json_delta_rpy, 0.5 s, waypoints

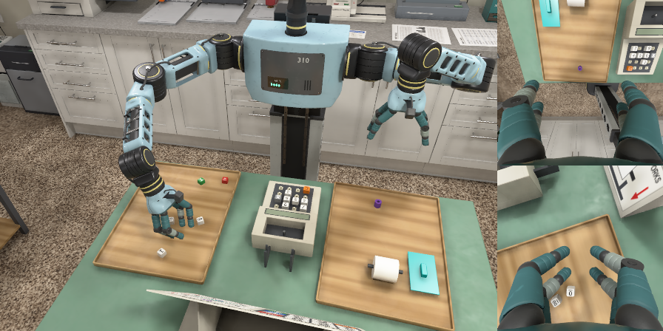R 613 -213 95, 11 41 -90, 96 -28 -1, 28, tips 19 -22 131, 19 22 131, -19 22 131, -19 -22 131. L 357 313 300, 0 0 -100, 0 -100 0, 112, tips 19 66 131, 19 -66 131, -19 -66 131, -19 66 131. Base. Camera 1225 159 909, -73 -20 -66, -24 97 -4

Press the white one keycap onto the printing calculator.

{"right": {"position": {"x": 35.3, "y": -42.4, "z": -32.3}, "rotation": {"roll": -0.8, "pitch": -0.5, "yaw": -4.1}, "thumb": {"thumb_x": 0.0, "thumb_y": -0.1, "thumb_z": 0.0}, "index": {"index_x": 0.0, "index_y": -0.1, "index_z": -0.2}, "middle": {"middle_x": 0.0, "middle_y": -0.5, "middle_z": 0.1}, "ring": {"ring_x": 0.0, "ring_y": -0.1, "ring_z": 0.0}}, "left": {"position": {"x": 0.1, "y": 0.1, "z": -0.1}, "rotation": {"roll": 0.0, "pitch": 0.1, "yaw": 0.0}}, "base": {"forward": 0.1, "left": 0.1, "turn_left": 0.0}}
